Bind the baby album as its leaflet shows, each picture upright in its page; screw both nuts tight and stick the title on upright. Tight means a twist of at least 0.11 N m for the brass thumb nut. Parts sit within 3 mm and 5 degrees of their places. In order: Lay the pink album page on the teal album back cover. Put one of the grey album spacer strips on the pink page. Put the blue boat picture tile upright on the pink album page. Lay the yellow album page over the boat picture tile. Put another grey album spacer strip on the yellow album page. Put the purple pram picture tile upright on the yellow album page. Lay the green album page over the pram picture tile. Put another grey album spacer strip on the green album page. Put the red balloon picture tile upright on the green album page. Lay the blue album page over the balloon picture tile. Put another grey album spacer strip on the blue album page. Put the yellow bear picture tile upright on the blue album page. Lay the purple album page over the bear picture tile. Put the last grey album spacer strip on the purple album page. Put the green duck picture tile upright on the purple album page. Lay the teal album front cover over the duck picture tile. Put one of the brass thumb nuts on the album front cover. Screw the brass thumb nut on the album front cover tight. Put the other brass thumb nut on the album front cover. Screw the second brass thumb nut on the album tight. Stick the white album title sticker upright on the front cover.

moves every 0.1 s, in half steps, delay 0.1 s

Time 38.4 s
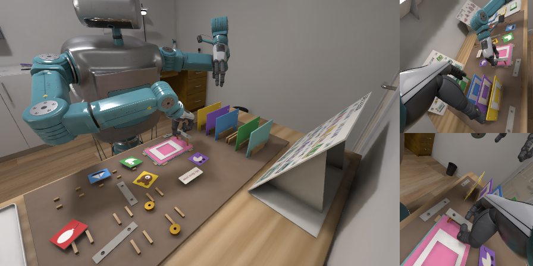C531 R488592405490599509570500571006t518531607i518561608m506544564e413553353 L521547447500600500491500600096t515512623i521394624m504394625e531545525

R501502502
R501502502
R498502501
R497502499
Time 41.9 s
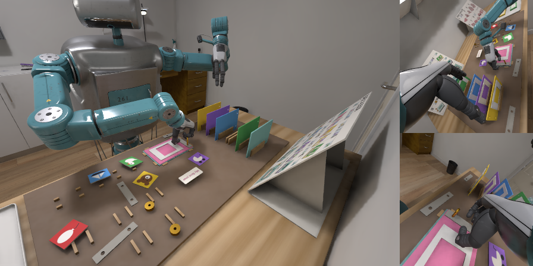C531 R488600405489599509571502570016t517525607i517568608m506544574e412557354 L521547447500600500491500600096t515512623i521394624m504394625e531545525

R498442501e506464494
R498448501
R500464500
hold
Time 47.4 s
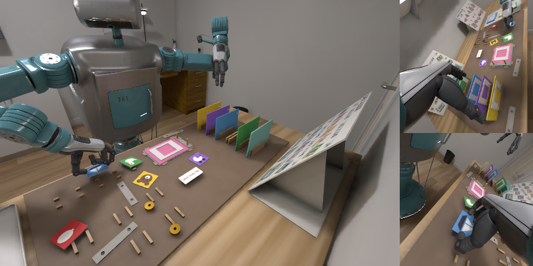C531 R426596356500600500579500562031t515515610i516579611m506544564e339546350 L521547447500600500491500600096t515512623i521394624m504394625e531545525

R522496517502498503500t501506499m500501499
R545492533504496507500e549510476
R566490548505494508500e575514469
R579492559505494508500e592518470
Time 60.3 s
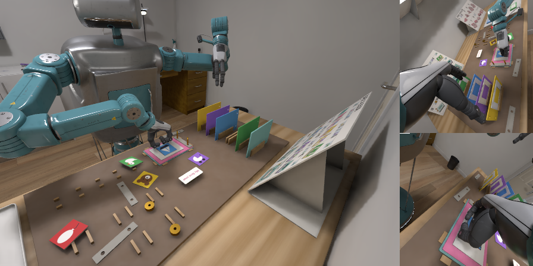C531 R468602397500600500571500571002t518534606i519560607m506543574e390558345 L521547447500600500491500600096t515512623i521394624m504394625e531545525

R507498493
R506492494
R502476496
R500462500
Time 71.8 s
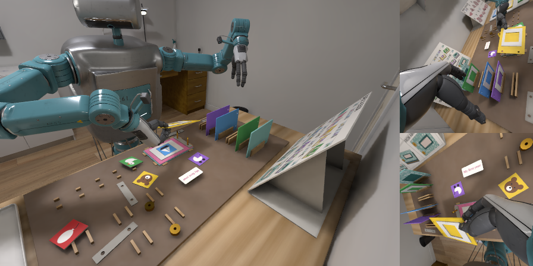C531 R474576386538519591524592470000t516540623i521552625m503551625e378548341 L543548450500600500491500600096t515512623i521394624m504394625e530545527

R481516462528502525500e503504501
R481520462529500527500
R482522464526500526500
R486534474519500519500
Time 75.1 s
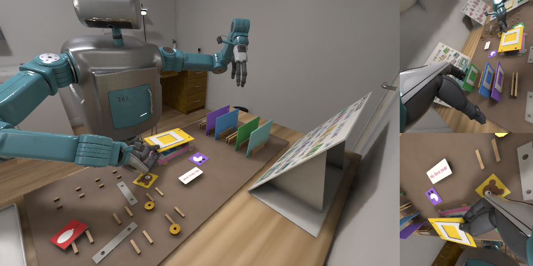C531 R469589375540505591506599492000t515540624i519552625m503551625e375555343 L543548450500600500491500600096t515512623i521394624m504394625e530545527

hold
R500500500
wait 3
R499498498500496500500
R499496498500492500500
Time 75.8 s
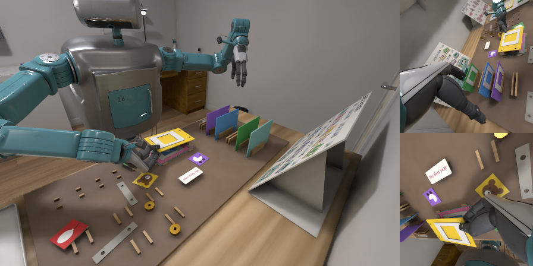C531 R469589375540510591503599488000t515540624i519552625m503551626e376554342 L543548450500600500491500600096t515512623i521394624m504394625e530545527

R501496497498492501500
R498496497498494501500
hold
R500498500500498500500
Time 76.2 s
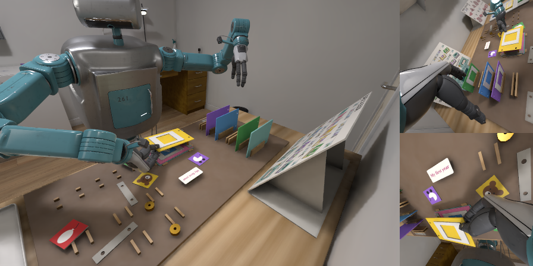C531 R468589375535510593503599488000t515540624i519552625m503551626e378554342 L543548450500600500491500600096t515512623i521394624m504394625e530545527

hold
Rt502519492i501487494m501493496
hold
R502502499501496497500
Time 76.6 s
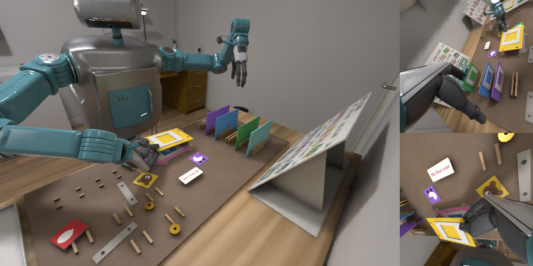C531 R468588375534510593503599488000t515540624i520552625m503551626e378553342 L543548450500600500491500600096t515512623i521394624m504394625e530545527

R502502499502492496500
R502502499503494498500
hold
hold
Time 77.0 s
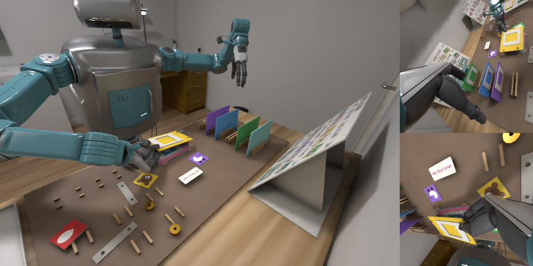C531 R469589374531509595505599489000t515540624i522552625m503551625e380554343 L543548450500600500491500600096t515512623i521394624m504394625e530545527

R498502501500502507500
R499504503498504515500
R499504503499502517500
R501502502500502514500
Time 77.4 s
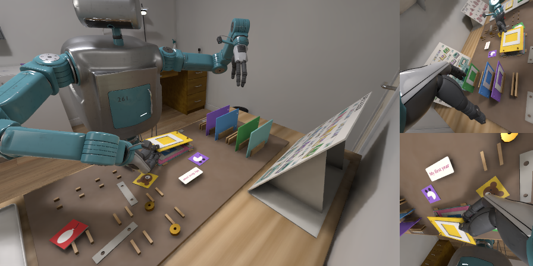C531 R468589375532511594500599489000t515540624i522552625m503551625e381554342 L543548450500600500491500600096t515512623i521394624m504394625e530545527

R501502502499502510500
hold
hold
hold
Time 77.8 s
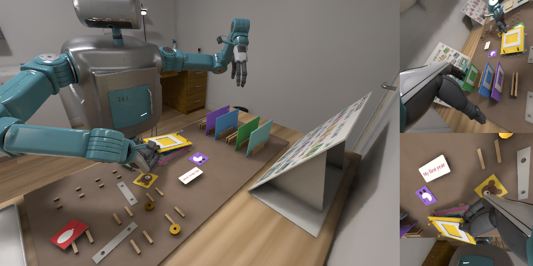C531 R469590375532514594492599488000t515540624i522552625m503551625e382553342 L543548450500600500491500600096t515512623i521394624m504394625e530545527

Rt500510496i499494497m501496498
Rt500501500i500499500m500499500
Rt500499500i500501500m500501500
Rt500499500i500502500m500502500
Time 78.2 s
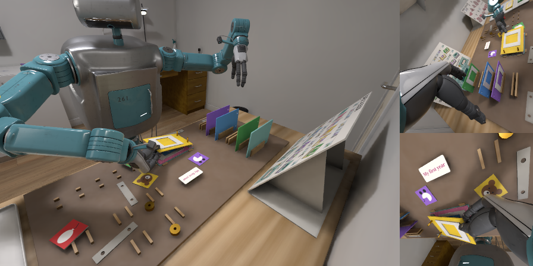C531 R469590375532514594492599488000t515539624i522552625m504552626e382553342 L543548450500600500491500600096t515512623i521394624m504394625e530545527

Rt500499500i500502500m500502500
Rt500498500i500503500m500503500
Rt500495500i500505500m500508499
Rt500496500i499505500m500506499
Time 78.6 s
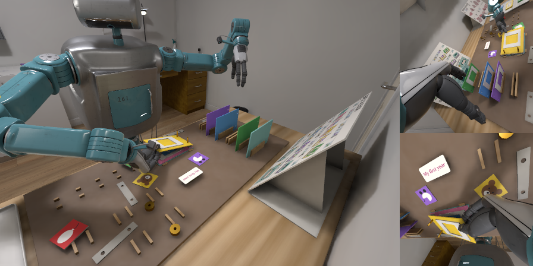C531 R469590375532514594492599488003t515537624i522555625m504554626e382553342 L543548450500600500491500600096t515512623i521394624m504394625e530545527

Rt500498500
hold
R500500500497500502500
R500502500491500508500e508482497
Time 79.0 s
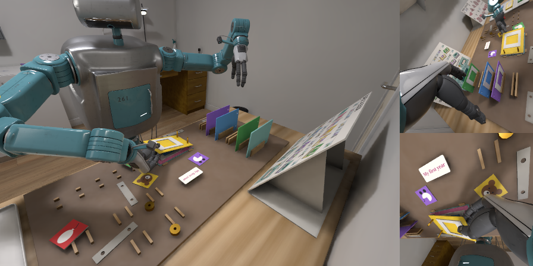C531 R469590375532514594492599488012t515533624i521560625m504560625e382553342 L543548450500600500491500600096t515512623i521394624m504394625e530545527

R500502500486500516500
R499504503482500521500
R499506503477500524500
R499506503475498525500
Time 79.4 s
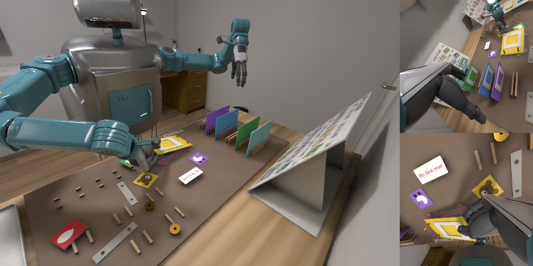C531 R468591375530525592482596479012t515533624i521560625m504560625e385548342 L543548450500600500491500600096t515512623i521394624m504394625e530545527

R500504500477500524500
R499504498479500520500
R491502494483500515500
R480500487491500508500
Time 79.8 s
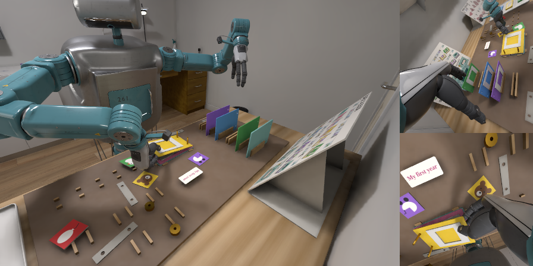C531 R468593375525543587468588465012t515533624i521560625m504560625e392543343 L543548450500600500491500600096t515512623i521394624m504394625e530545527

R476480480498500504500
R478452481
R484436486e483466496
R489442490
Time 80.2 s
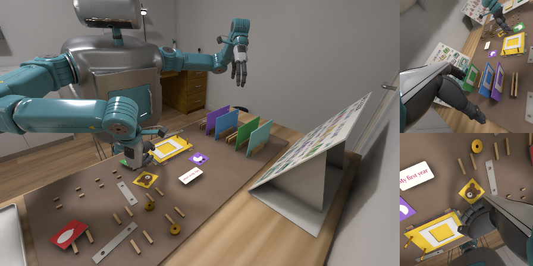C531 R463588371522550584463584460012t515533624i521560625m504560625e389540342 L543548450500600500491500600096t515512623i521394624m504394625e530545527

R493460493
hold
R500496500
hold
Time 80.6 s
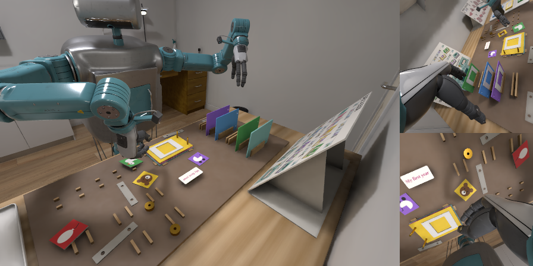C531 R462580369522550584463584460012t515533624i521560625m504560625e387536342 L543548450500600500491500600096t515512623i521394624m504394625e530545527

hold
Rt500499500i500503501
Rt499489502i499514503m501494496
Rt499473503i497530503m502482476
Rt500464501i496538499m502484461
Rt501465497i495532495m502492459
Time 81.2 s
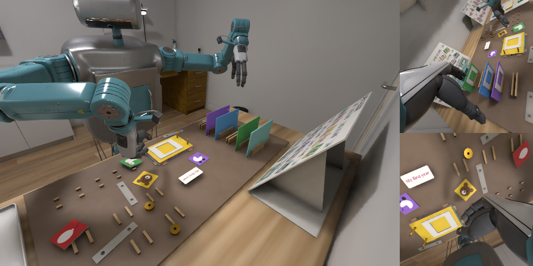C531 R462580370522549584464584460025t514524626i520574628m504553619e388536342 L543548450500600500491500600096t515512623i521394624m504394625e530545527

Rt501477495m501499475
Rm500499489
Rm500500494
Rt500498500
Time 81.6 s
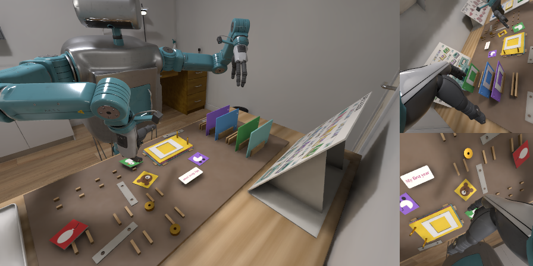C531 R462580370522549584464584460069t515490623i516605624m506543578e388536342 L543548450500600500491500600096t515512623i521394624m504394625e530545527

hold
Rt500502501i500498501
R500500496496496498500t500513502i500487502
R499500491490488495500t500516500i500481497
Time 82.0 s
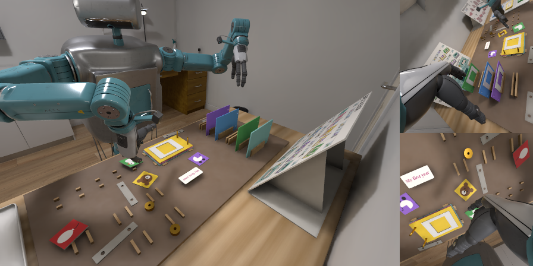C531 R462580370522549584464584460072t515488623i516606623m506544574e388536342 L543548450500600500491500600096t515512623i521394624m504394625e530545527

R500500481484480493500t500514498
R501500471480474491500t500510493i500489488
R500502462479472489500t500510487i500490485
R498504456478472488500t501511485i501489488
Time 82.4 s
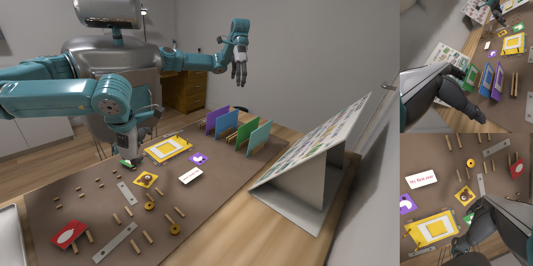C531 R462580365513557581474581447044t515505622i516585620m506544574e389534342 L543548450500600500491500600096t515512623i521394624m504394625e530545527

R498504452476472489500t501510488i501490493
R499504449476472489500t501512494i501492499
R499506446476472489500t500503498i500499499
R498506444476472489500t500509498i501494498m500500497
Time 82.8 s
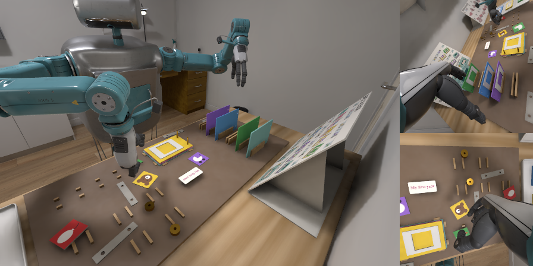C531 R461581355502569572494572431025t517518607i517572607m506544574e388533342 L543548450500600500491500600096t515512623i521394624m504394625e530545527

R497506446476472489500t500502499i500498500m500499500
R497506446478472488500e485494498
R497508446478472488500t501501500m500500502e485494498
R495508444476472489500t500503500i500496499m500500499
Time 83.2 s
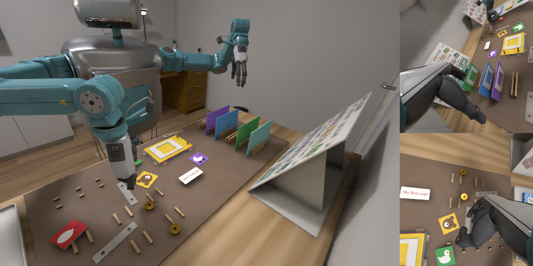C531 R460583343495580559516559421017t517524606i517569607m506543574e386532342 L543548450500600500491500600096t515512623i521394624m504394625e530545527

R497510446476472489500t501508498i502491497m500500497
R497510446476472489500t500500501i500501500m500500501
R497512446476472489500t500498501m500500501
R495512447478470488500
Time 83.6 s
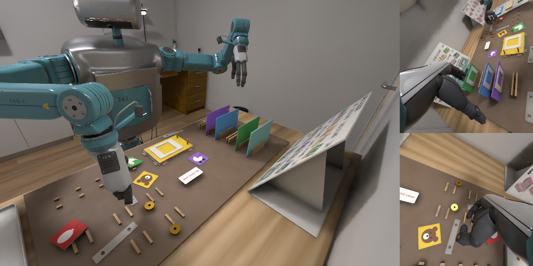C531 R459585330491590543537543418009t517529605i518563606m506543572e382533341 L543548450500600500491500600096t515512623i521394624m504394625e530545527

R495512447478472488500
R496514448476472489500
R495516451476472489500
R495516454478472488500
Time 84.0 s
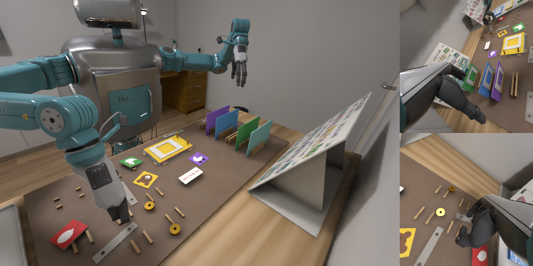C531 R459588318491596526558526423016t517525607i517569607m506543574e377535341 L543548450500600500491500600096t515512623i521394624m504394625e530545527

R495520458478472488500
R497522464476472489500
R497522473479476489500
R497520483485480491500
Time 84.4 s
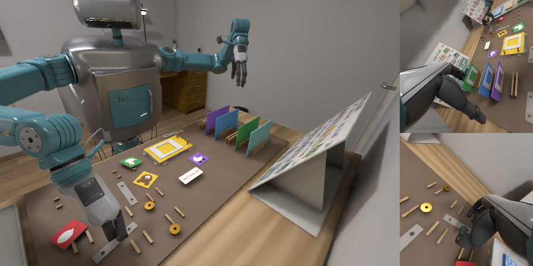C531 R458593308496600508575508434016t517525607i517569607m506543574e372539341 L543548450500600500491500600096t515512623i521394624m504394625e530545527

R497514492490488495500
R500506496496496498500
hold
R500500500
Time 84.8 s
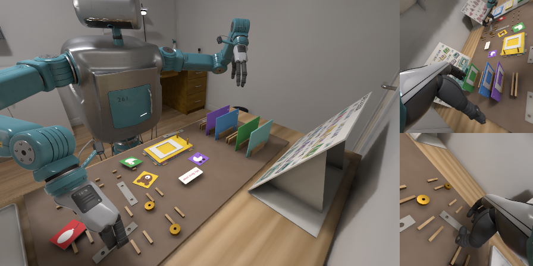C531 R458596305500600500581500441016t517525607i517569607m506543574e369541341 L543548450500600500491500600096t515512623i521394624m504394625e530545527

hold
R501510502e500496500
R501526502
R501532502
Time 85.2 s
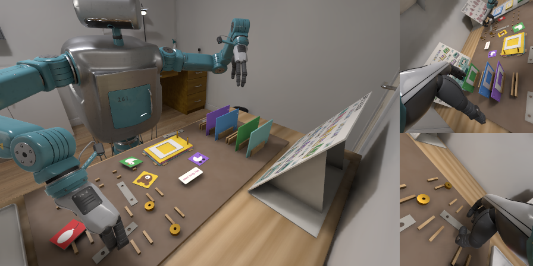C531 R458597305500600500581500441016t517525607i517569607m506543574e369541341 L543548450500600500491500600096t515512623i521394624m504394625e530545527

R500530500
R500524500
R500520500500498500500
R498514501
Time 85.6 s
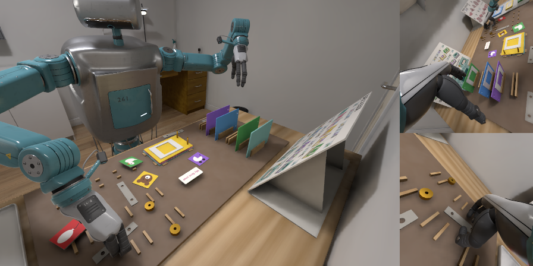C531 R458603305500600500581500441016t517525607i517569607m506543574e370543341 L543548450500600500491500600096t515512623i521394624m504394625e530546527

hold
R500502500
hold
Rt500501500
Rt500505500i500496501
hold
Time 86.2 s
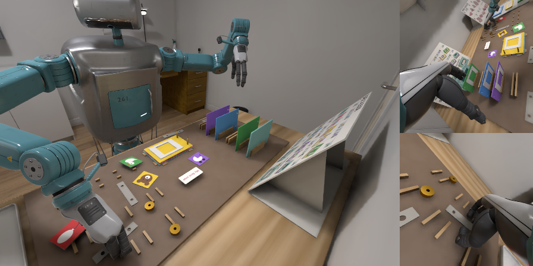C531 R458604305500600500581500442016t517525607i517569607m506543574e370544341 L543548450500600500491500600096t515512623i521394624m504394625e530546527

Ri500495501
Ri501495500
Ri501495500
Rt501501500i501495500
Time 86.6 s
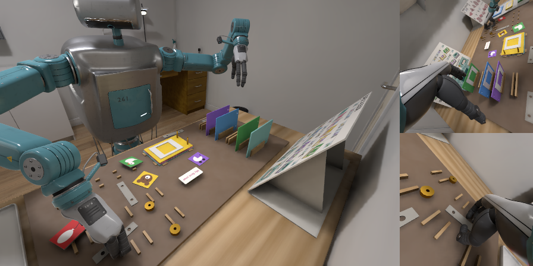C531 R458604305500600500581500442008t517530607i518564608m506543574e370544341 L543548450500600500491500600096t515512623i521394624m504394625e530546527

R500498500t500502500i500495500
R500492500t500503500i500495500
R500484500t500500499i500499499
R500480500t501502498i501498498m500500499
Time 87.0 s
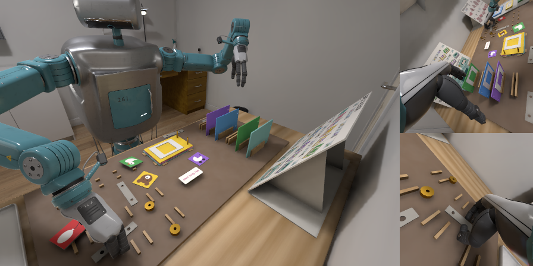C531 R458603305500600500581500442006t517530607i518560609m506543574e370544341 L543548450500600500491500600096t515512623i521394624m504394625e530546527

R500478500t501504497i501496497m500500497
R500474500t501505498
R500476500t500506497i501494497m500500497
Rm500500497
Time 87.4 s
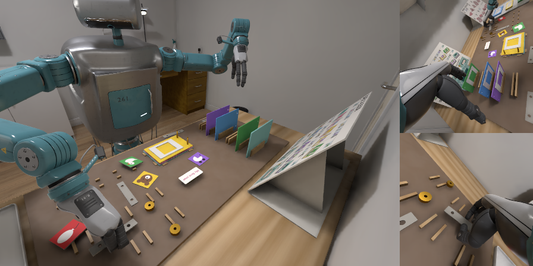C531 R458599306500600500581500442006t518531607i518561608m506543572e369542341 L543548450500600500491500600096t515512623i521394624m504394625e530546527

Rm500500497
Rm500500497
hold
R503496505500494500500m500500497
R505490516503486501500
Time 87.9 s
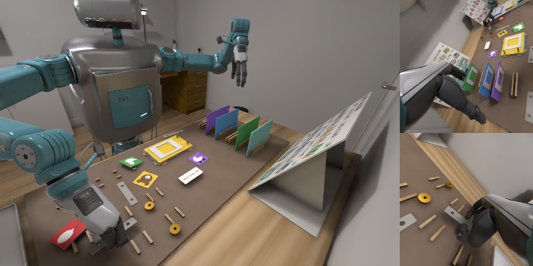C531 R458597305500600500581500442006t518531607i518561608m506543567e369541341 L543548450500600500491500600096t515512623i521394624m504394625e530546527

R513484536503476501500
R520482558503466501500m500501498
R526482578506462501500e504490500
R529484591506462501500e509490499
